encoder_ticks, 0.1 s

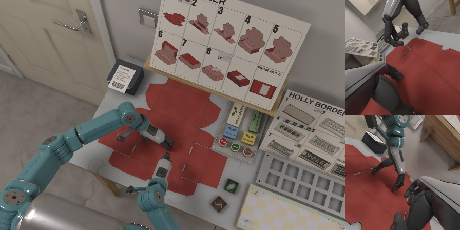R joints 17 12 -51 123 -19 -87 46, 411 -38 924, 23 2 -97, 97 8 23, 28, tips 16 17 107, 16 76 107, 6 44 75. L joints 51 18 -51 72 72 -68 -50, 505 45 876, 1 -1 -100, -11 99 -1, 88, tips 15 5 124, 21 -98 126, 4 -98 125. Torso joints 360. Base. Camera 115 -215 2281, 35 17 -92, 44 -90 0
2246,2182,1470,3453,1828,1054,2566,28,16,17,107,16,76,107,6,44,75,2631,2249,1463,2872,2867,1274,1481,88,15,5,124,21,-98,126,4,-98,125,360,0,0,2048

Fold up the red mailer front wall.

2239,2184,1465,3463,1822,1048,2566,27,16,17,107,16,76,107,6,44,75,2627,2248,1463,2864,2868,1278,1474,88,16,5,124,21,-98,126,4,-99,125,360,0,0,2048
